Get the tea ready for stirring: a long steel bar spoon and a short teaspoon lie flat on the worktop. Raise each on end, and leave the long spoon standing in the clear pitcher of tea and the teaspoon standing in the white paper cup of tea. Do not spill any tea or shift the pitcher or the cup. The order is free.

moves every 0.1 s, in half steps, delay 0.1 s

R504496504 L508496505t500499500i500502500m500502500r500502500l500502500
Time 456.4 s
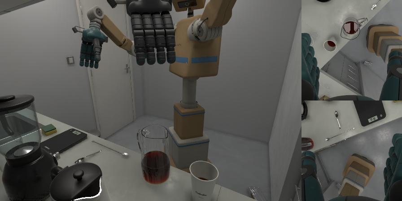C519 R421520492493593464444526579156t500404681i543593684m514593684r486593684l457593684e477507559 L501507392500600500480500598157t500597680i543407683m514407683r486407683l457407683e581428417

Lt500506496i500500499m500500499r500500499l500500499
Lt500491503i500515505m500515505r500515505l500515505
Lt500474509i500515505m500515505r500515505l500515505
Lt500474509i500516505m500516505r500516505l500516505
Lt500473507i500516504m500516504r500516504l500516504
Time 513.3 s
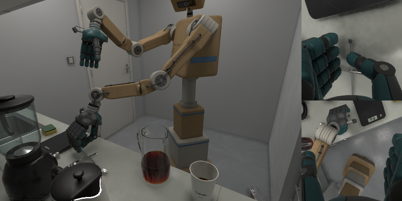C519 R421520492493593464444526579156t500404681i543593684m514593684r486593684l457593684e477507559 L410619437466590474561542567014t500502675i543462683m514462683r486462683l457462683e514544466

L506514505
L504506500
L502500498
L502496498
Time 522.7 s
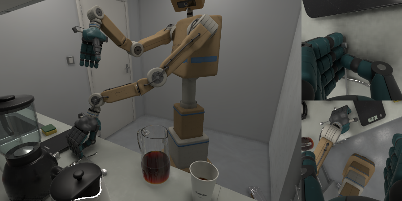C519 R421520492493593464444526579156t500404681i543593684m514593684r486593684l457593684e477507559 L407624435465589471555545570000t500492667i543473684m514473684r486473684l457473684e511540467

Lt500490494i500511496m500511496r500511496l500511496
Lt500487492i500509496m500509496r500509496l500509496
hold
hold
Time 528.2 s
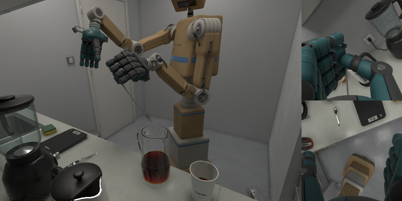C519 R421520492493593464444526579156t500404681i543593684m514593684r486593684l457593684e477507559 L466527416439509421444566551000t500492667i543474684m514474684r486474684l457474684e571572481

L542522460511494509500
L549530454515492512500
L547538452517492512500
L539544454517492510500
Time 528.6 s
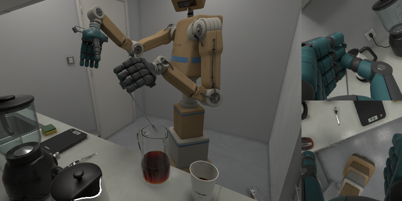C519 R421520492493593464444526579156t500404681i543593684m514593684r486593684l457593684e477507559 L476535405441513420436554555000t500492667i543474684m514474684r486474684l457474684e586569462

L533550455517490510500
L526554458519490512500
L524560464521490512500
L523562470519490510500
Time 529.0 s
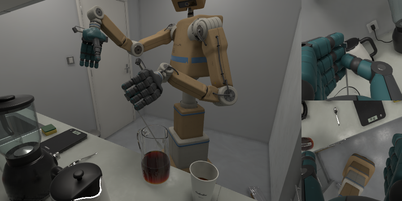C519 R421520492493593464444526579156t500404681i543593684m514593684r486593684l457593684e477507559 L482548396445520419429540558000t500492667i543474684m514474684r486474684l457474684e596564450

L526566478519490510500
L527568487519490510500
L527558495517492510500
L522542500513494507500
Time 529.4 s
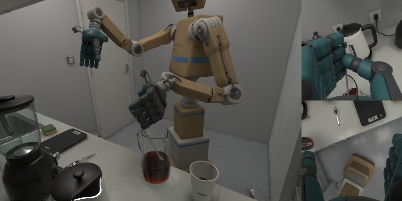C519 R421520492493593464444526579156t500404681i543593684m514593684r486593684l457593684e477507559 L487562392449527418422526557000t500492667i543474684m514474684r486474684l457474684e602563451

L518530502510496505500
L514522503506496503500
L508510503
hold
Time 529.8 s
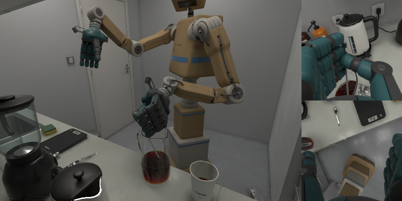C519 R421520492493593464444526579156t500404681i543593684m514593684r486593684l457593684e477507559 L489568391451530418420521556000t500492667i543474684m514474684r486474684l457474684e604563453

hold
Lt500511507i500495500m500495500r500495500l500495500
Lt500522512i500491500m500491500r500491500l500491500
Lt500522512
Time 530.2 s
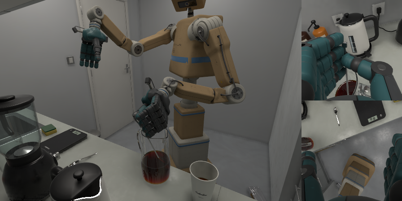C519 R421520492493593464444526579156t500404681i543593684m514593684r486593684l457593684e477506559 L489568391451530418420521556002t500498672i543471684m514471684r486471684l457471684e604563453

Lt500523510i500496500m500496500r500496500l500496500
Lt500512506i500501500m500501500r500501500l500501500
Lt500505502
Lt500500501
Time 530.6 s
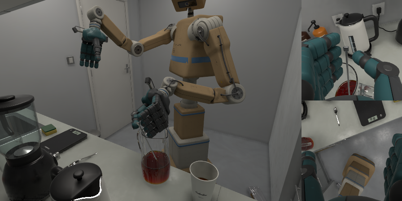C519 R421520492493593464444526579156t500404681i543593684m514593684r486593684l457593684e477506559 L489568391451530418420521556023t500516681i543467684m514467684r486467684l457467684e604563453

Lt500499500
hold
hold
L507486513
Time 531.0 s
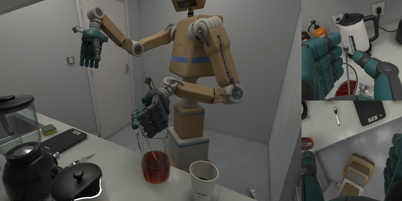C519 R421520492493593464444526579156t500404681i543593684m514593684r486593684l457593684e477506559 L489568391451530418420521556022t500515681i543468684m514468684r486468684l457468684e604563453

L514476521
L523464534
L528452543
L523436550494504501500
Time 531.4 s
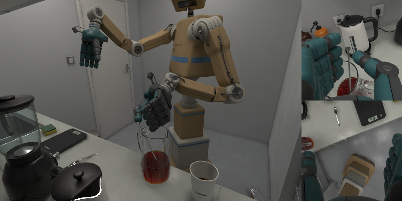C519 R421520492493593464444526579156t500404681i543593684m514593684r486593684l457593684e477507559 L493563396451530418420521556022t500515681i543468684m514468684r486468684l457468684e606564456

L513424552488508503500
L492424541478514502500
L467430527470518503500
L452444517465520505500
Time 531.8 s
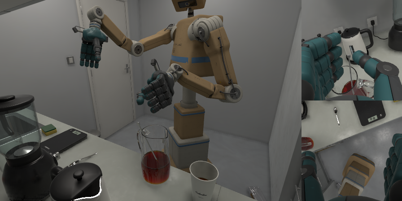C519 R421520492493593464444526579156t500404681i543593684m514593684r486593684l457593684e477506559 L493547405444520419424527559022t500515681i543468684m514468684r486468684l457468684e607566465

L446458515468520503500
L442472514468522501500
L440482516468524501500
L438492518468524499500
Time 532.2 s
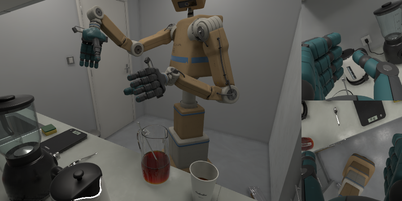C519 R421520492493593464444526579156t500404681i543593684m514593684r486593684l457593684e477506559 L479539408431498428434543562022t500515681i543468684m514468684r486468684l457468684e603568466

L436498518468524499500
L434504520468526497500
L432508521471526493500
L431510523471526493500
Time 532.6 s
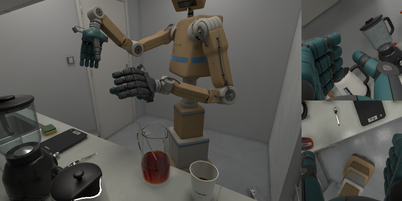C519 R421520492493593464444526579156t500404681i543593684m514593684r486593684l457593684e477506559 L466539412421485441444557560022t500515681i543468684m514468684r486468684l457468684e600568463

L433512524471526491500
L435516526471526489500
L437514528471526489500
L439516528473526487500
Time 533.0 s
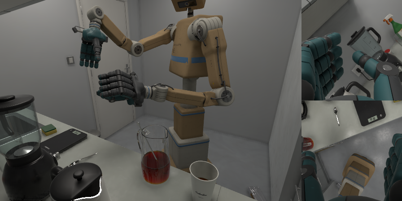C519 R421520492493593464444526579156t500404681i543593684m514593684r486593684l457593684e477507559 L451542417411479460458573554022t500515681i543468684m514468684r486468684l457468684e593567457

L439518528473526487500
L441520528473526485500
L445522529473526485500
L447522529473526483500
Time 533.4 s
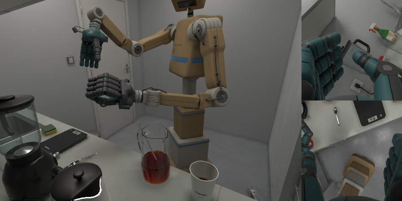C519 R421520492493593464444526579156t500404681i543593684m514593684r486593684l457593684e477507559 L438546424404481481474586544022t500515681i543468684m514468684r486468684l457468684e585566451

L449524527473526483500
L453526526474526481500
L457530524474524479500
L462534522476522478500
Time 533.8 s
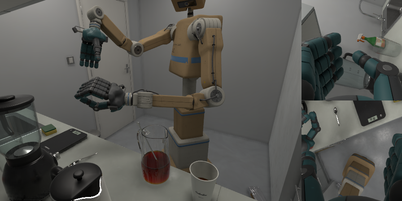C519 R421520492493593464444526579156t500404681i543593684m514593684r486593684l457593684e477507559 L425553431400493504494596526022t500515681i543468684m514468684r486468684l457468684e573563444

L464536521476522478500
L470540517476522476500
L474542516476522474500
L481544510478522474500
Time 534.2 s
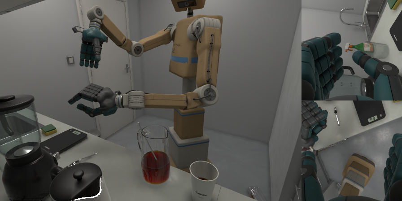C519 R421520492493593464444526579156t500404681i543593684m514593684r486593684l457593684e477507559 L418562434402509518511599510021t500515681i543468684m514468684r486468684l457468684e567560441

L487544507478520474500
L494542503479520472500
L498540500479518472500
L505538494481518472500
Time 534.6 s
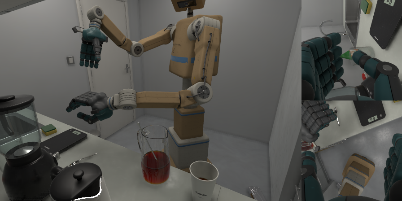C519 R421520492493593464444526579156t500404681i543593684m514593684r486593684l457593684e477507559 L415573436409531529529595490021t500515681i543468684m514468684r486468684l457468684e558556437

L509538491481518470500
L515536487481518470500
L520534484483518470500
L524532482483518468500
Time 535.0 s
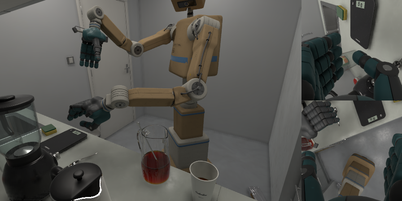C519 R421520492493593464444526579156t500404681i543593684m514593684r486593684l457593684e477507559 L417583433423553534546584472021t500515681i543468684m514468684r486468684l457468684e550551434

L526530482483516468500
L528528481483516468500
L530528481483516468500
L528524483485514472500
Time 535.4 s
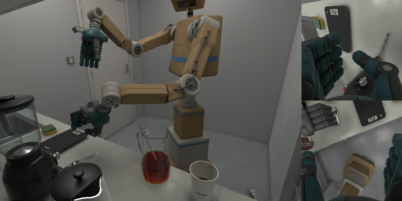C519 R421520492493593464444526579156t500404681i543593684m514593684r486593684l457593684e477507559 L424592427445576535560565454021t500515681i543468684m514468684r486468684l457468684e540544432

L525522486486512477500
L521514490490508481500
L515506495493506487500
L510500499
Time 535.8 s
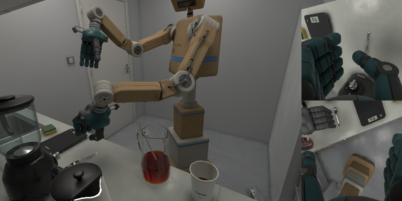C519 R421520492493593464444526579156t500404681i543593684m514593684r486593684l457593684e477507559 L427596425457584532564553445021t500515681i543468684m514468684r486468684l457468684e536542432

L506496503498500498500
hold
hold
Lt500488495
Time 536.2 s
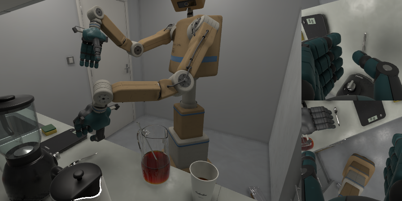C519 R421520492493593464444526579156t500404681i543593684m514593684r486593684l457593684e477507559 L428597424459586531565552444021t500515681i543468684m514468684r486468684l457468684e535541432

Lt500485493
Lt500487493
hold
hold
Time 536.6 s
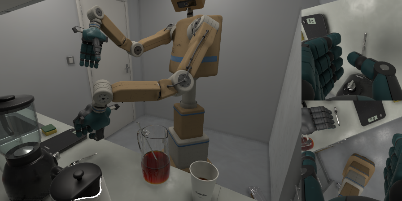C519 R421520492493593464444526579156t500404681i543593684m514593684r486593684l457593684e477507559 L428597424459586531565552444010t500503675i543468684m514468684r486468684l457468684e535541432

hold
hold
hold
hold
